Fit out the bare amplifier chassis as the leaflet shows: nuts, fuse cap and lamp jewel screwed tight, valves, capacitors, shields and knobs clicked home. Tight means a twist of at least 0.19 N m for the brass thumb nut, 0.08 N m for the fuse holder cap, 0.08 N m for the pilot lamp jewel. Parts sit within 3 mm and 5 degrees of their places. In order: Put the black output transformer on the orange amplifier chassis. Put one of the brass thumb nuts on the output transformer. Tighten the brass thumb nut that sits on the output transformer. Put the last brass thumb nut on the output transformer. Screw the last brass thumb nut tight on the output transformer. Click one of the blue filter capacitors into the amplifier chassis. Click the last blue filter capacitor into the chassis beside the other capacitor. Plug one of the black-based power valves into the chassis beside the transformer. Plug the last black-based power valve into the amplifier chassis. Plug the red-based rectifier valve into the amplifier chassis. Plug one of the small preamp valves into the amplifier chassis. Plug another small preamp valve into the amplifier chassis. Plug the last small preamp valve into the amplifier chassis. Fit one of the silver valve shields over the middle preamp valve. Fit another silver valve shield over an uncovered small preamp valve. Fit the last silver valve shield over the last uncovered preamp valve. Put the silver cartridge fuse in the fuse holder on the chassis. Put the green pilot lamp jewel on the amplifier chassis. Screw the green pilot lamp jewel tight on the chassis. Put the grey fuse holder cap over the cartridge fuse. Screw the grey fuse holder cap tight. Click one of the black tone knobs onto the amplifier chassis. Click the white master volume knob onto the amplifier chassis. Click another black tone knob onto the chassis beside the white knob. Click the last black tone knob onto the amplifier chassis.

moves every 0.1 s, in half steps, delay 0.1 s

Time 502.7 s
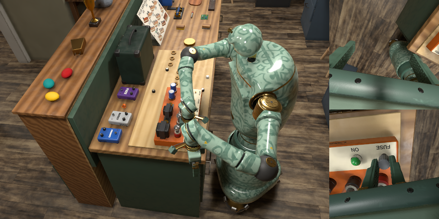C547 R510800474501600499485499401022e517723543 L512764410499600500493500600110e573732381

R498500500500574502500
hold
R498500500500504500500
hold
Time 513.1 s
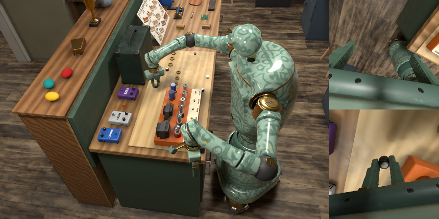C547 R468800576500600500589500546021e524751622 L512764410499600500492500600110e573732381

R560424442500434498500
R572444427502422498500
R582466419502412500500
R586484417500406498500
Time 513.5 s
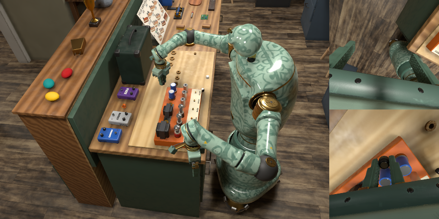C547 R481786563500600501555500583021e523744621 L512764410499600500492500600110e573732381

R588494416500404498500
R587496412500402498500
R587498412500404498500
R587500412500404498500
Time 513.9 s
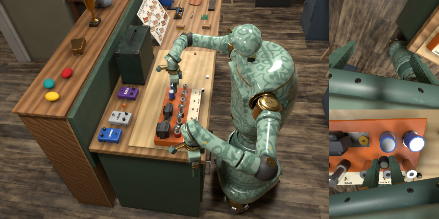C547 R499785546500600501489499599021e518745615 L512764410499600500493500600110e573732381

R588506416500406498500e472530426
R583518421500410498500
R565542437498430500500
R543562459498454500500
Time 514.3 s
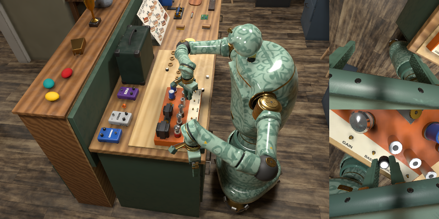C547 R515787529500600501430499571021e513750600 L512764410499600500492500600110e573732381

R523562481498478500500
R509548494
R502528500500500500500
R502514502
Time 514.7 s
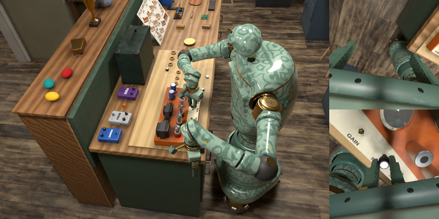C547 R519799525500600500420499560020e514762594 L512764410499600500493500600110e573732381

hold
R500502500
R500500500
hold
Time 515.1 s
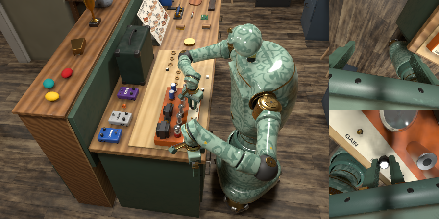C547 R519800525500600501420499560020e514764594 L512764410499600500492500600110e573732381

hold
R500502502
R502508502
R502508502
R502506502
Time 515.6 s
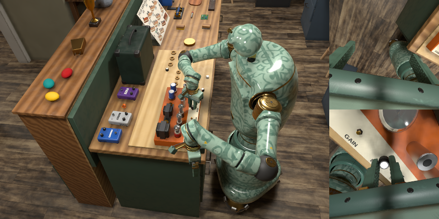C547 R520801526500600501420499561020e515765594 L512764410499600500492500600110e573732381

R500506502
R500506500
R500504500
hold
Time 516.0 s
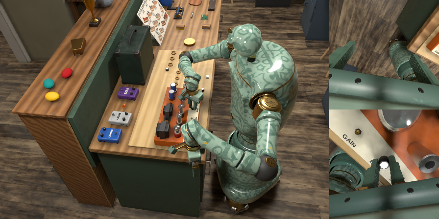C547 R520803526500600501420499561020e515766595 L512764410499600500492500600110e573732381

hold
hold
R500504500
R502508500
R502510500e508518499
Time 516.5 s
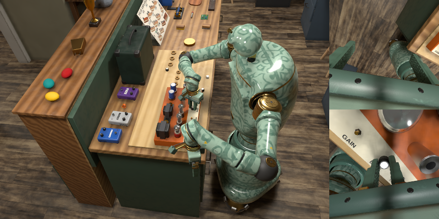C547 R520803526500600501420499561020e516767595 L512764410499600500493500600110e573732381

R502510500
hold
hold
R500504500
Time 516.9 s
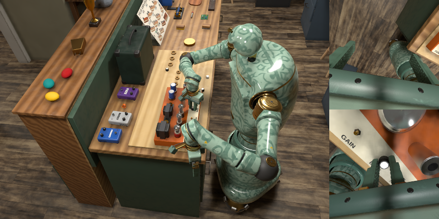C547 R520804526500600501420499560021e516768594 L512764410499600500493500600110e573732381

R500500500
hold
hold
R500500500500500500519
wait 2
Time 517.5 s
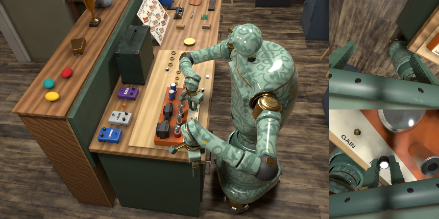C547 R520804526500600501420500560029e516768594 L512764410499600500493500600110e573732381

hold
R502494500
R502478500
R504462501
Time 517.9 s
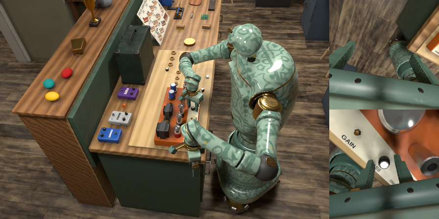C547 R520803526500600501420500560039e516768594 L512764410499600500492500600110e573732381

R518456499
R534462498500500500503
R538480497
R530496498
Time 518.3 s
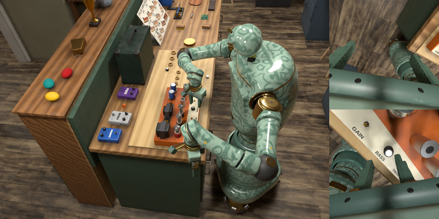C547 R524795525499600500420499560042e513760594 L512764410499600500492500600110e573732381

R514500499
R506500501
hold
hold
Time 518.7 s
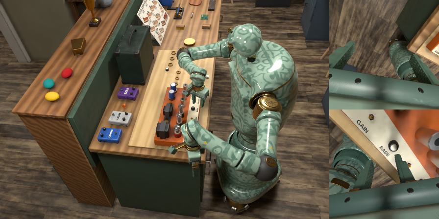C547 R527795525500600501420499560042e513758593 L512764410499600500493500600110e573732381

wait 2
B500499497
B499497487
B497493473
B495489459
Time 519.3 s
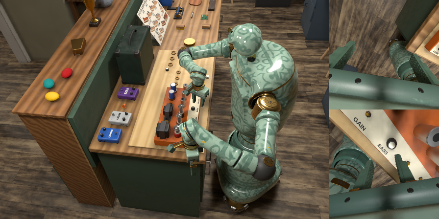C547 R528795528500600501422499562042e514758595 L509765413499600500495500600110e571732382

B494486447
B493485437
B493483430
B492481424
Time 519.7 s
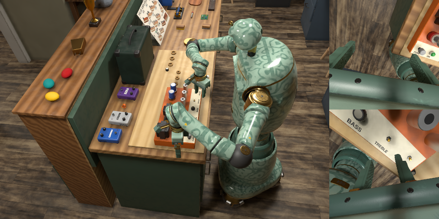C547 R533795548500600501433499574042e528758614 L496765437499600500512500599110e554732395

B492481425
B492482426
B492483433
B493485440
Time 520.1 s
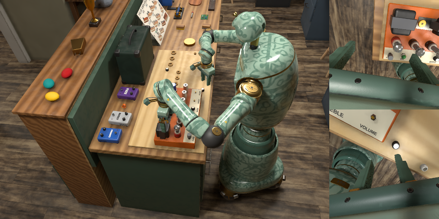C547 R545795573500600500451500587042e555758638 L485764473500600500533500594110e532732419

B495488451
B496491464
B498495479
hold
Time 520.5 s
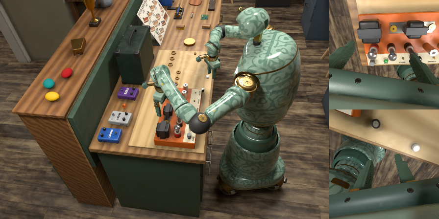C547 R554795586500600500463500593042e575758651 L482764495500600500545500589110e520732437

hold
hold
hold
hold
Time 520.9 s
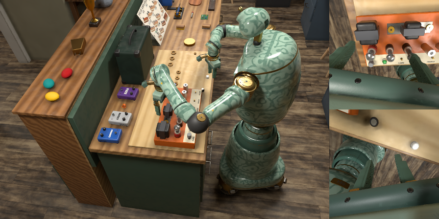C547 R555795587500600501463500593042e577758652 L481764496499600500545500589110e519732439

hold
R494516529
R488532565
R484548593
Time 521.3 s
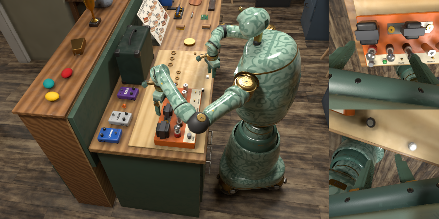C547 R554798591500600501463499593042e579760653 L481764495499600500545500589110e519732439

R484556595
R489556572
R496548541e544550501
R499532514
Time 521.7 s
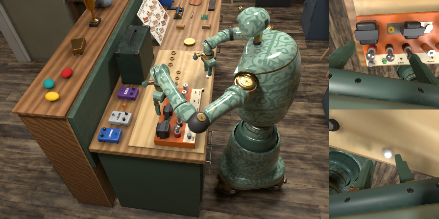C547 R551809607501600500463500593042e594771660 L482764496499600500545500589110e519732439

R500520503
hold
hold
hold
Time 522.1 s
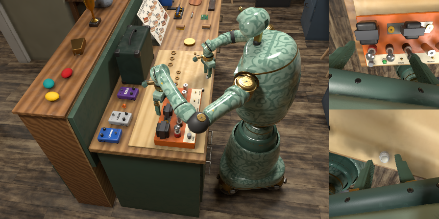C547 R551813608500600501463500593042e597776659 L482764496499600500545500589110e519732439

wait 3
R503498500
hold
hold
R500500500
R500502500
R501512499
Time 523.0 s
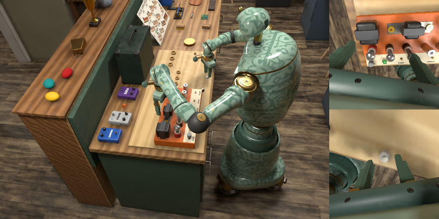C547 R551812608500600501463499593042e597776659 L482764496499600500545500589110e519732439

R503520500
R501522501
R500520500
R500514500
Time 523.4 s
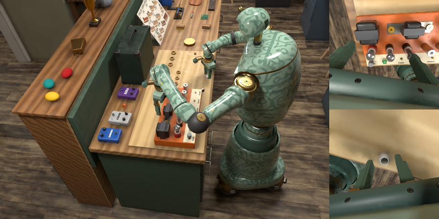C547 R551816608500600501463500593042e599779658 L482764496499600500545500589110e519732439

R501508499
hold
hold
R500500500500500500467
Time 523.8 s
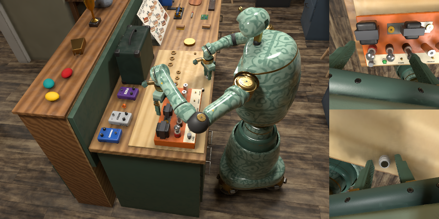C547 R551818608500600501463500593042e600780657 L482764496499600500545500589110e519732439

hold
hold
hold
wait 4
R494472484501498501500
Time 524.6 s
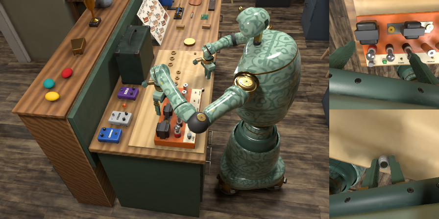C547 R551818608500600501463500593022e600780657 L482764496499600500545500589110e519732439

R485444465501496501500
R471426438500494500500
R462422416499492499500
R457420407499490499500e400434442
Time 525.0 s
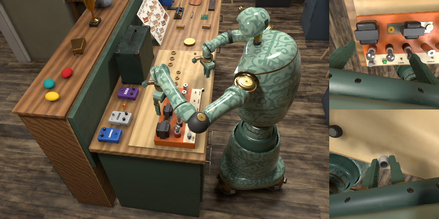C547 R547809601499600501461499592022e589772656 L482764496499600500545500589110e519732439

R454422404499490501500
R452436398499490501500
R451456391499488501500
R448490391499488501500e442498396
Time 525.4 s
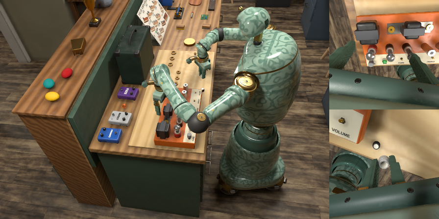C547 R538793581500600501454499589022e569758642 L482764496499600500545500589110e519732439

R450522400499490501500e460532396
R465540432497494503500
R482544465498496504500
R495532491
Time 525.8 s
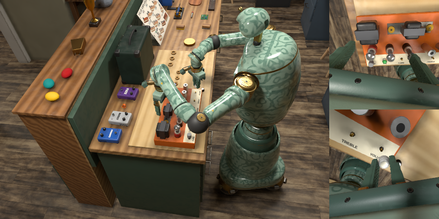C547 R528796561501600501448499586022e560760622 L481765495499600500545500589110e519732439

R499518499
hold
R500502500
hold
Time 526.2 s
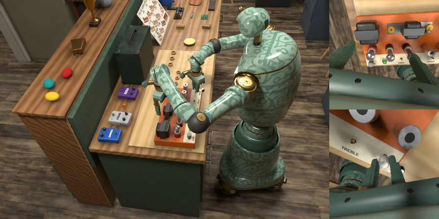C547 R527800560499600501448499585022e561765620 L481764496499600500545500589110e519732439

hold
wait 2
R501504501
R501506501
R500508500
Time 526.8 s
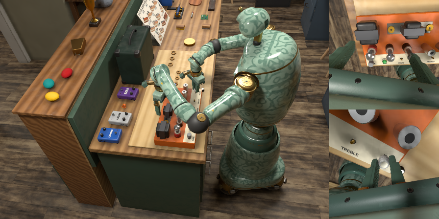C547 R527801560499600501448499585022e561765620 L481764496499600500545500589110e519732439

R500506500
R500506500
R500506500
hold
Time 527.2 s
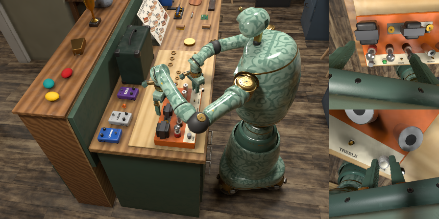C547 R527802560499600501447499585022e561767620 L481764496499600500545500589110e519732439

hold
hold
R503504500
R503508500
R501510499
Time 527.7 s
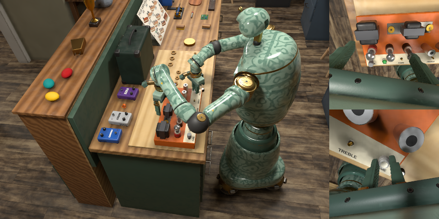C547 R527803560499600501448499585022e562768620 L481764496499600500545500589110e519732439

R500510500
hold
hold
R501504499
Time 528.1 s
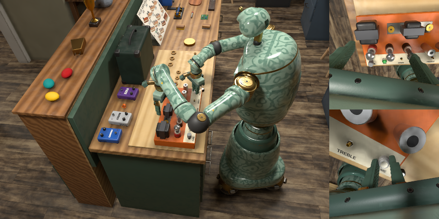C547 R527804560499600500448499585022e562768619 L482764496499600500545500589110e519732439

R501500499
hold
R501498499
hold
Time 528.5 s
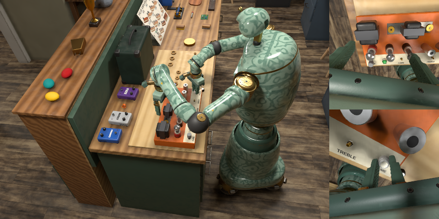C547 R527804560499600501448499585022e562768620 L481764496499600500545500589110e519732439

hold
R501498499500500500517
hold
hold
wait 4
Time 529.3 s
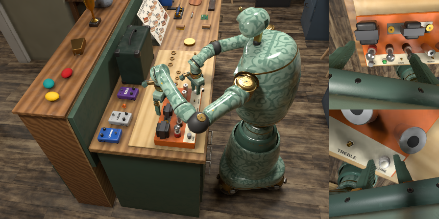C547 R527804560499600500448499585039e562768619 L481764496499600500545500589110e519732439

hold
R501484504500498500500
R504458507500494500500
R517442525500476500500
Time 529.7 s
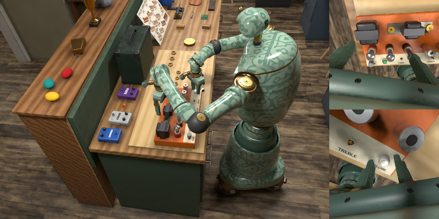C547 R527802560499600500447499585039e562767620 L481764496499600500545500589110e519732439

R537446550500444500500e508456560
R551472569500422500504e525474579
R558506577501416499500e541504582
R549542564502430496500e546542558
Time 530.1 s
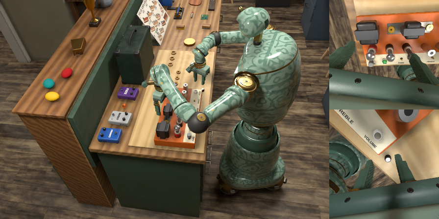C547 R534793571498600500417498556043e563759631 L482764496499600500545500589110e519732439

R528568537502458496500e541560531
R511574515501482499500e529554509
R503564503
R501544499
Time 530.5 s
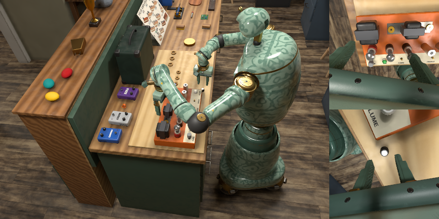C547 R539807578499600501405499531043e572769639 L481764496499600500545500589110e519732439

R503526500
R503512500
hold
hold
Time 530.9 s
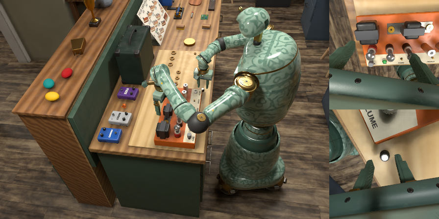C547 R539812578499600501405499532043e574775638 L481764496499600500545500589110e519732439

hold
R500512500499500499500
R499526501
R499528501
R499522501
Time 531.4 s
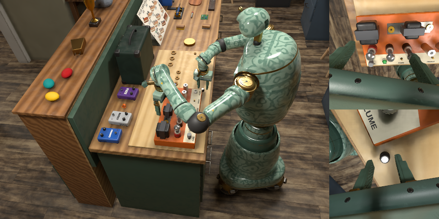C547 R539814578500600500405500532043e575777637 L482764496499600500545500589110e519732439

R499514499
R500508497
hold
hold
